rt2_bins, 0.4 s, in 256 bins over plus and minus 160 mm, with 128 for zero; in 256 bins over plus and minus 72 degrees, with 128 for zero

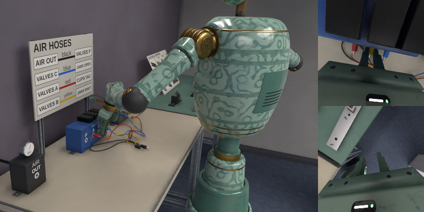R 339 -428 149, 30 -16 -94, -17 -98 11, 34. L 392 429 57, 26 14 -95, 51 -86 1, 14. Base. Camera -711 1077 625, 71 -63 -32, -65 -76 6

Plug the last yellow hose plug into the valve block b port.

0 128 128 128 128 128 128 176 127 128 128 128 128 128 255 128 128 128
